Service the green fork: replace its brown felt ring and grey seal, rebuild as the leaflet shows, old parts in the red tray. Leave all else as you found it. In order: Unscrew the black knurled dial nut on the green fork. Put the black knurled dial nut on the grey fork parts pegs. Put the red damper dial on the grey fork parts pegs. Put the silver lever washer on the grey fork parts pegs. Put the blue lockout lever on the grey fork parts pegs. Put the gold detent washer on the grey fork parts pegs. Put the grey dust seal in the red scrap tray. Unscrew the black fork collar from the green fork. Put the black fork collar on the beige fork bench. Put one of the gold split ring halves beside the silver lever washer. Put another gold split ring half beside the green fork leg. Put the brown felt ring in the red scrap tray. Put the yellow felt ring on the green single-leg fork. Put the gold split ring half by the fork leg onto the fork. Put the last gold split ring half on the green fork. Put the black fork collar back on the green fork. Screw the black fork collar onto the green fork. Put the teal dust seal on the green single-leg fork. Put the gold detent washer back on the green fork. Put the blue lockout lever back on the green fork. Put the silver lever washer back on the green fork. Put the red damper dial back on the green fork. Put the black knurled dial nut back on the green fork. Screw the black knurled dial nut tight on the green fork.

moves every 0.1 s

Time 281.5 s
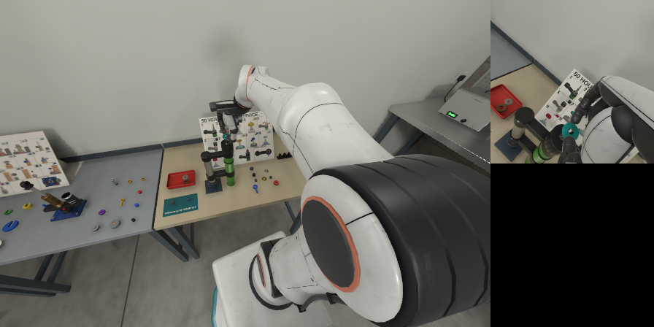C548 R479610392491599495455500589014t524541655i525588656m509564589r485561580l469559573e525533268 E477548

R499500501
R499500500
R500500498
hold
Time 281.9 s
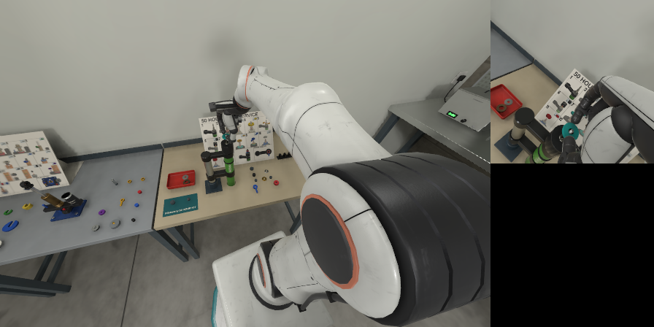C548 R479610392491599495455500589014t524541655i525588656m509564589r485561580l469559573e525533268 E477548

R502500499
hold
R501501501
hold
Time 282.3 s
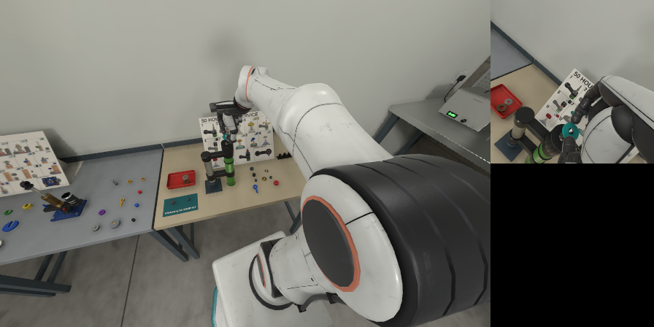C548 R479610392491599495455500589014t524541655i525588656m509564589r485561580l469559573e525533268 E477548

R500501500
R500501499
hold
hold
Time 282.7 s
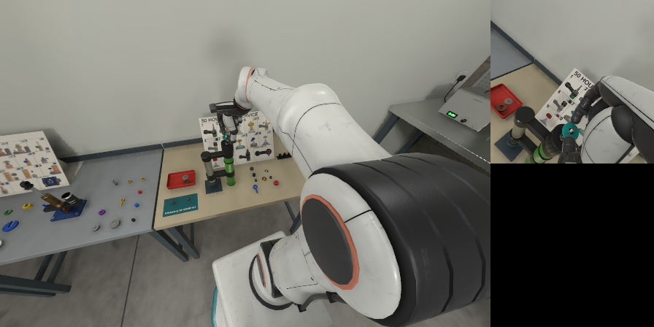C548 R479611392491599495455500589014t524541655i525588656m509564589r485561580l469559573e525533268 E477548

hold
R500501500
R500503500
R501505500
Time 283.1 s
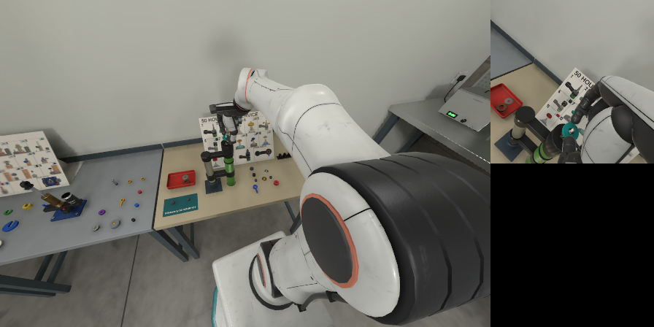C548 R479612392491599495455500589014t524541655i525588656m509564589r485561580l469559573e525533268 E477548

R501505499501500499500
R500505499501500498500
R500505499501500497500
R500505500501500497500
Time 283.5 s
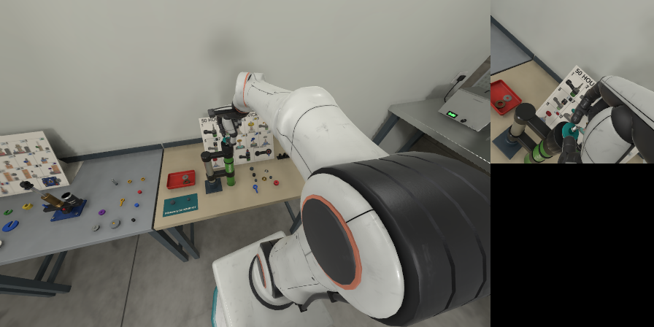C548 R479614392494600497455501589014t524541655i525588656m509564589r485561580l469559573e525533268 E477548

R500505499502500497500
R500505499502500497500
R500504499502500498500
R500505499501500498500
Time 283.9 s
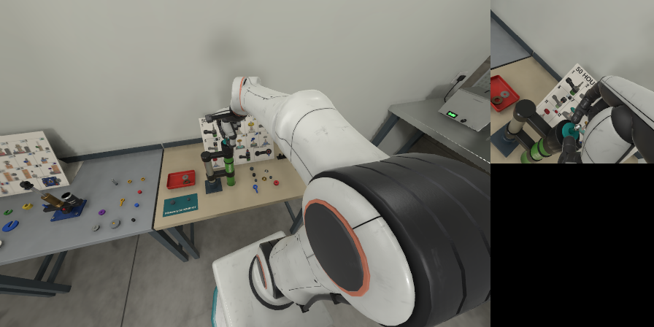C548 R479617392498600499455500589014t524541655i525588656m509564589r485561580l469559573e526533268 E477548

R500504499501500498500
hold
hold
R500500500
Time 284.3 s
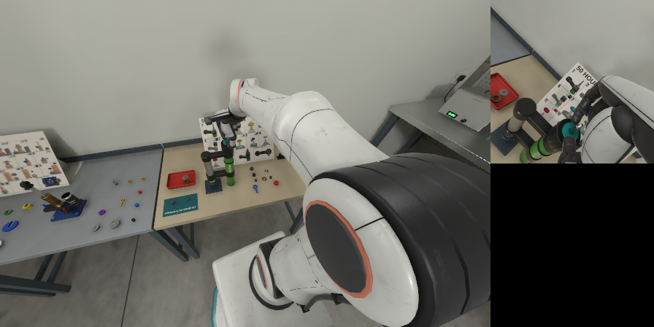C548 R479618392500600500455500589014t524541655i525588656m509564589r485561580l469559573e526533267 E477548

hold
hold
Rt500503499i500498500
Rt501500500i500499500
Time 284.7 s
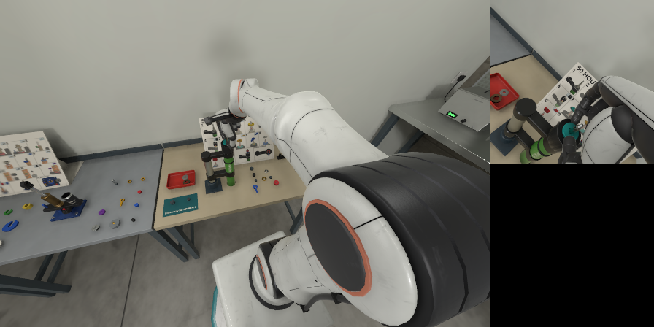C548 R479618392500600500455500589014t524541655i525588657m509564589r485561580l469559573e526533268 E477548

Rt500499500i500501500
Rt500498500i500502500
Rt500497500i500503500
Ri499505500m500498507r501497504l500499502
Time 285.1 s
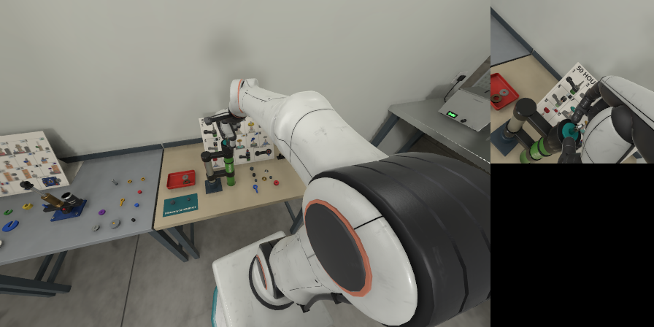C548 R479618392500600500455500589018t524538655i525591657m509564590r485561580l469559573e526533268 E477548

Rt500499500m500499508r501496506l501497508
Rm500500509r500498508l501498505
Rm500500508r500499505
Rt500501500m500499507l500500502
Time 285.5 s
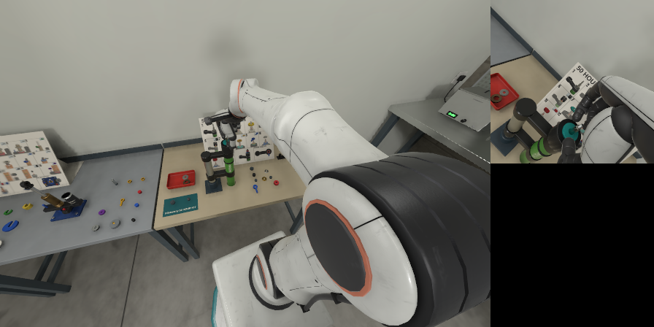C548 R479618392500600500455500589019t524538655i524594657m509562602r486557588l469556579e526533268 E477548

Rm500500503r500500503
R501499499m500500502r500500503l501500502
R501495499r500500503l501500502
R501489500r500500503l501500502
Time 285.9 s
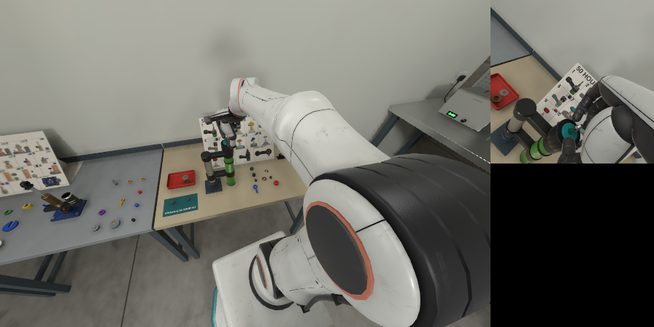C548 R479616392500600500455500589018t524539655i524595657m509562605r486557592l470556582e526533267 E477548

R500479500l500500503
R500466499
R505462500l500499502
R515469502
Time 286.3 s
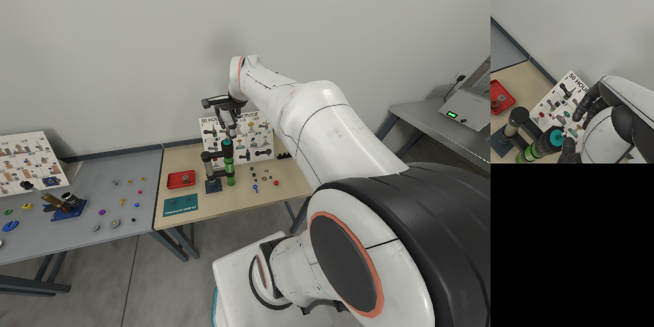C548 R481603392500600500455500589018t524539655i524595657m509562605r486557594l469555585e527533265 E477548

R525486504
R532506504
R533525504
R530539504500499499500
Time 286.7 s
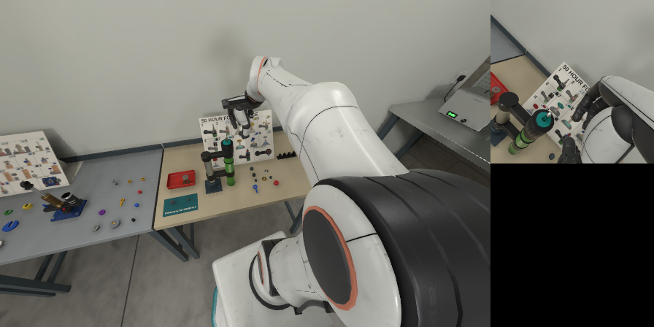C548 R494608394499600500454500589018t524539655i524595657m509562605r486557594l469555585e525533265 E477548

R527547504
R525550503
R523550503
R523551503
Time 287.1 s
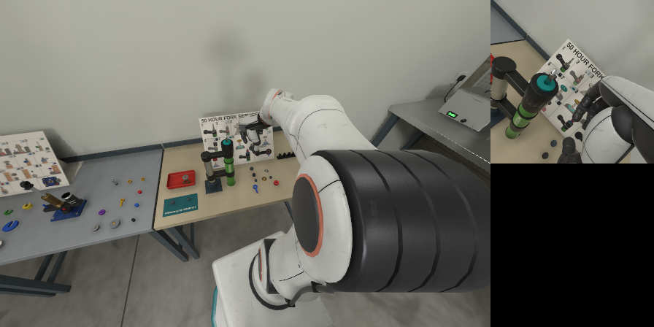C548 R504630396500600499454500589018t524539655i524595657m509562605r486557594l469555585e523532270 E477548

R522550503
R523551502501499500500
R523551502
R522549503
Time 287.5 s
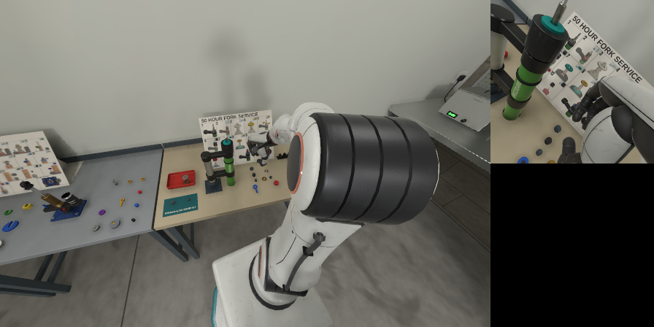C548 R514651397499600500453500588018t524539655i524595657m509562605r486557594l469555585e524532282 E477548

R522550503500500499500
R523552502
R522551502501500499500
R519551502
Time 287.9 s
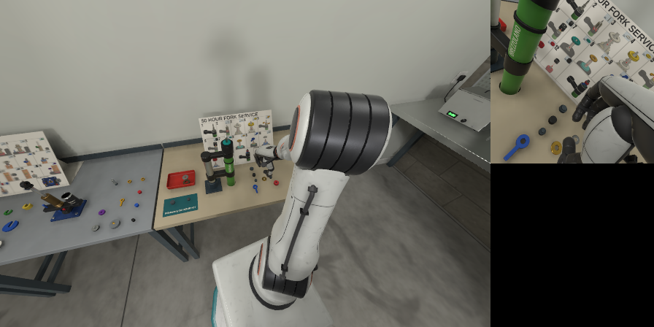C548 R523674398499600499452501588018t524539655i524595657m509562605r486557594l469555585e528535299 E477548

R514545501
R509535501501499499500
R503521500
R500508500
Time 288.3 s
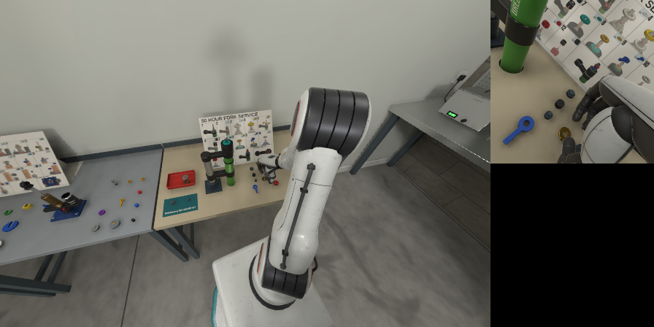C548 R527688398500600499451501587018t524539655i524595657m509562605r486557594l469555585e532540313 E477548

hold
hold
R500499499
R500502499
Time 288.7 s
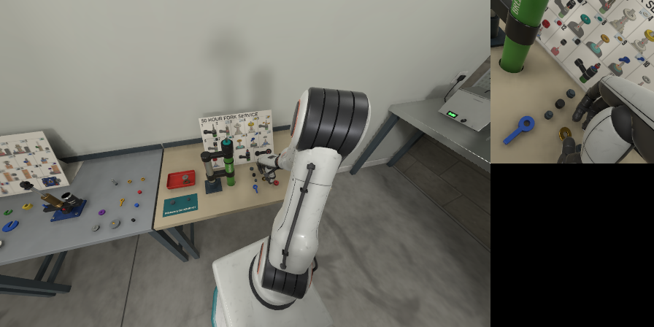C548 R527687399500600500451500587018t524539655i524595657m509562605r486557594l469555585e532540313 E477548

R499508498
R498511498
R499510499
R500506500
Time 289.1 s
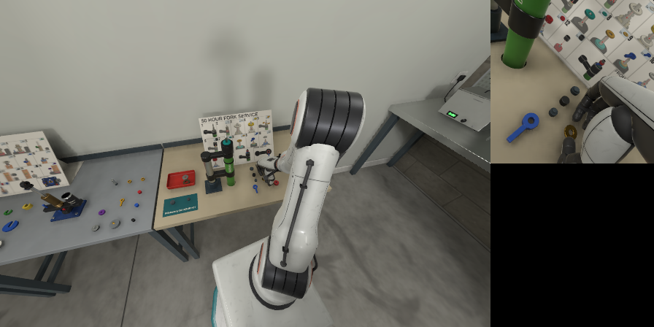C548 R526692398500600500451500587018t524539655i524595657m509562605r486557594l469555585e533541316 E477548

R500502500
hold
R500500499
hold
Rt500505500i500495500
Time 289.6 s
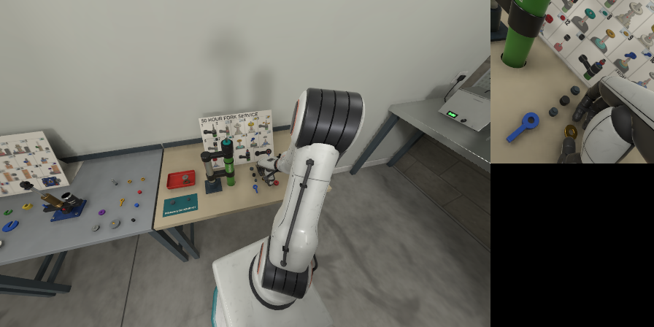C548 R526692398500600500452500587018t524539655i524594656m509562605r486557594l469555585e533542317 E477548

hold
Ri500495500
Rt500502499i500495500
Ri501495500
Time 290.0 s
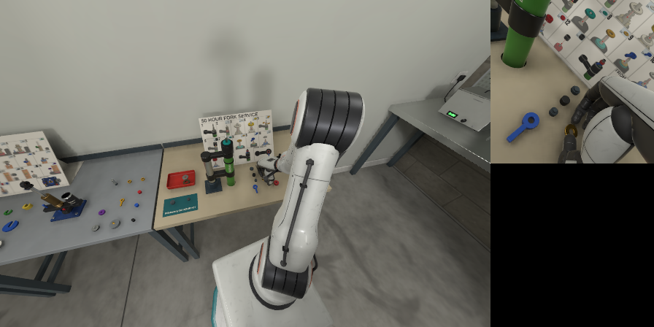C548 R526692398500600500451500587009t524544655i525588657m509562605r486557594l469555585e533542317 E477548

Rt500502500i501495500
Rt500503500i500499500
Rt500501499i500499499l501500499
Rt500503498i500497498m500500497r500501497l501501497
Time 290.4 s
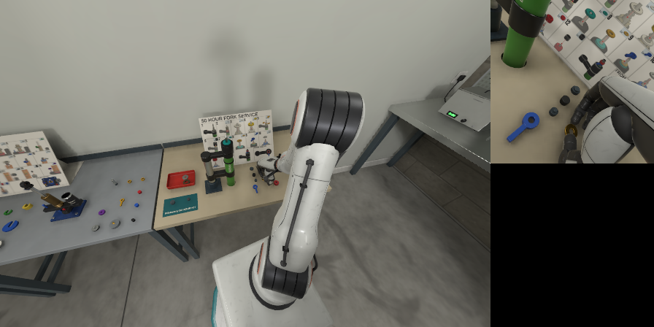C548 R526692398500600500451500587008t524544655i525586656m509562605r486557593l470555584e533542317 E477548

Rt501502498m500500495r500500496l501501496
Rt501504499i501496499r500500496l501501496
Ri501495499m500500495r500500496l501501496
Rm500500496r500500496l501501497
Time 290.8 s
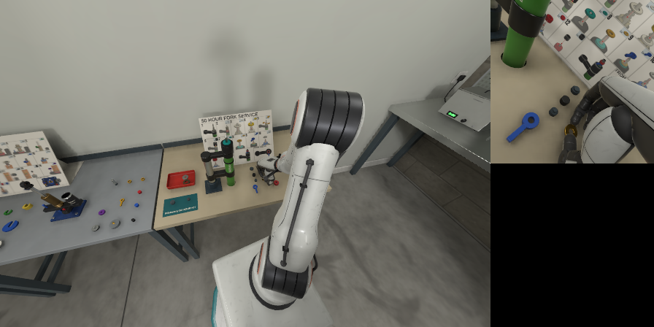C548 R526692398500600500451500587009t524544655i526585656m509562598r486557588l470557579e533542317 E477548

Rm500500496r499501496l500501497
Rt500505498m500500496r499501496l500500497
Rm500500496r500501496l500501497
R500499499m500500496r500501496l500501497
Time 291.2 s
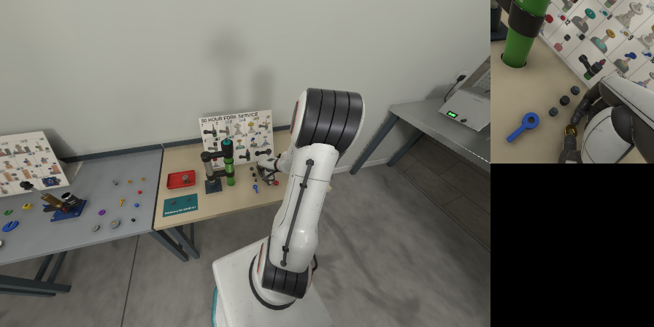C548 R526692398500600500451500587009t524544655i526585657m509562593r486558582l470558575e533542317 E477548

R500497499t501505498m500501496l500501497
R500496500r499502498l500501498
R500496500
hold
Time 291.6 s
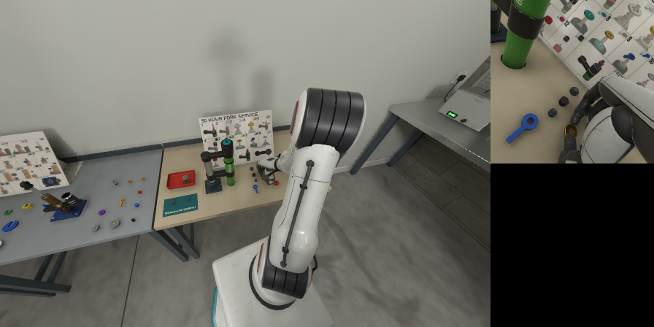C548 R526691398500600500452500587009t524544655i525585657m509563590r486560580l469559573e533541316 E477548

Rm500501499r500502499
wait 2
R499488499
R498475499500499500500
R493460498500497500500
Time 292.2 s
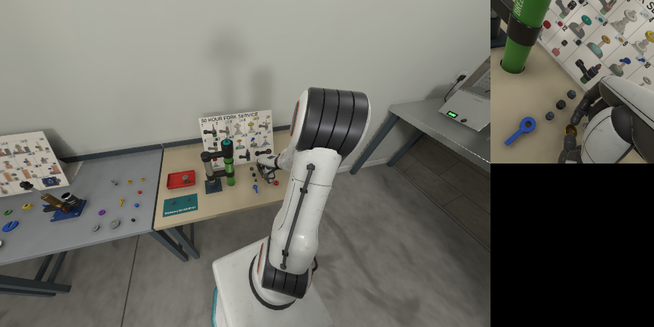C548 R526686398500600500451500587009t524544655i525585657m509564589r486561579l469559572e531539311 E477548

R487452498500495500500
R484447497500494500500
R483447497499493501500
R482446497499492501500
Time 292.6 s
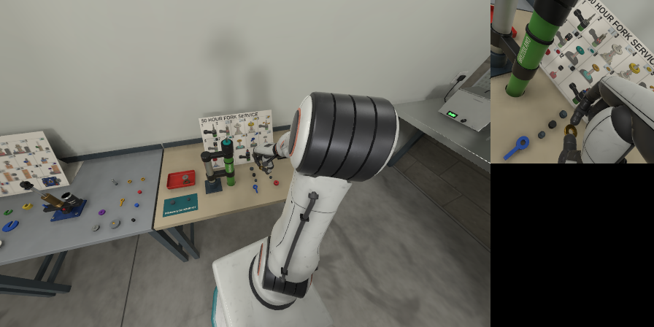C548 R520664397500600501444499583009t524544655i525585657m509564589r486561579l469559572e527534295 E477548

R482446498499491500500
R482446497498491500500
R482447497498491501500
R482446498499491501500
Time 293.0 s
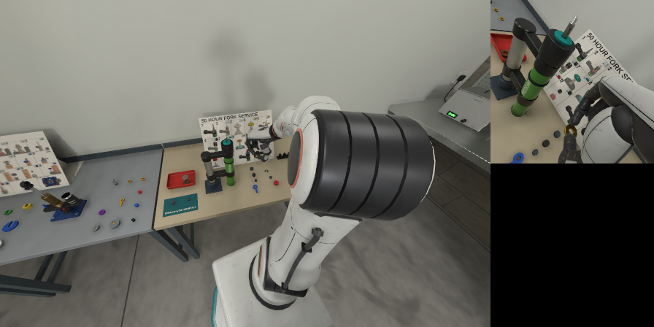C548 R512641396501600501433500575009t524544655i525585657m509564589r486561579l469559572e524532282 E477548

R482446498499491501500
R482447497498491501500
R482448497498491501500
R479448497499491500500
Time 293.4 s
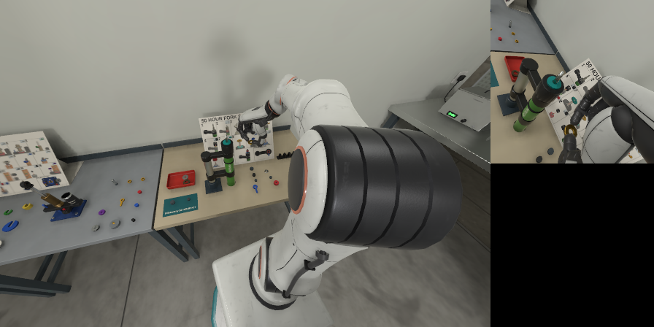C548 R504618395500600501424500565009t524544655i525585657m509564589r486561579l469559572e523532277 E477548

R475451497499492500500
R469460496499493501500
R463471495499493501500
R459488494499494501500
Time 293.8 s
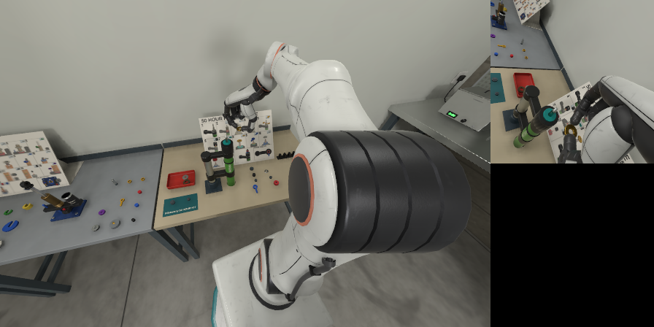C548 R491601394501600501417501556009t524544655i525585657m509564589r486561579l469559572e523532276 E477548

R459503495499495501500
R473514496500497501500
R488518498
R497512499500499502500
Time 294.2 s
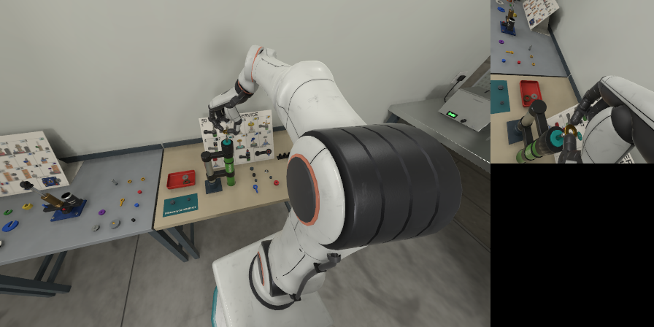C548 R479605392501600500415501552009t524544655i525585657m509564589r486561579l469559572e523532277 E477548

R500504499
Ri500497498
Rt500503499i500498499m500499502r500499502l501499501
Rm500499505r500498503l501499503
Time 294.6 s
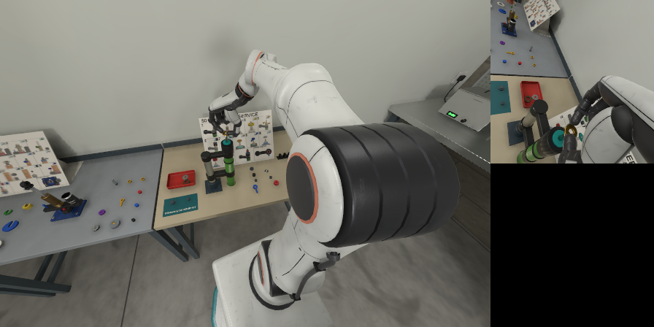C548 R479606392500600500414500551009t524544655i525585657m509564589r486561580l469559573e523532278 E477548

R501501500m500499505r500498504l501498504
R501503500m500499504r500499503
R501505500
R501506500
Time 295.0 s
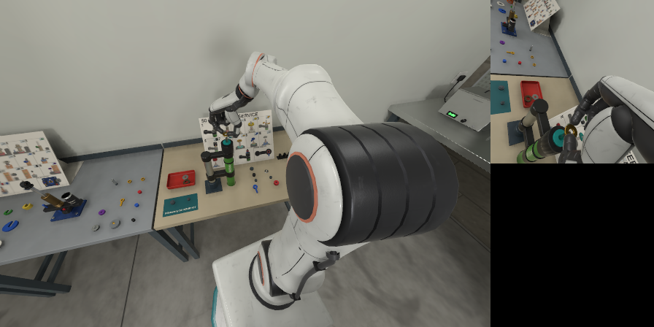C548 R479607392500600500414500551008t524544655i525585657m509562595r486559584l469557576e523532278 E477548

R500506500m500500502r500500501l501500501
R500505499
R501503499
R501502499
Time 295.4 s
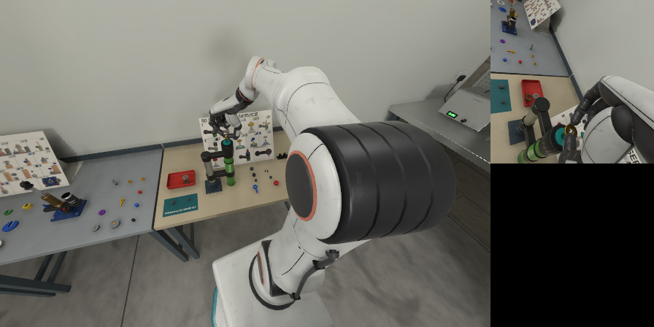C548 R479610392500600500414500551008t524544655i525585657m509562597r486559585l470557577e523532278 E477548

R500501500
R500501500
R500502500
R501502499
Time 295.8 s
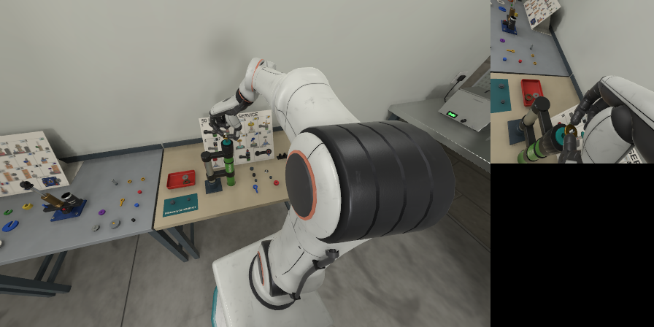C548 R479611392500600500414500551008t524544655i525585657m509562597r486559585l470557577e523532278 E477548

hold
hold
R500500500
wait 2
R501502499
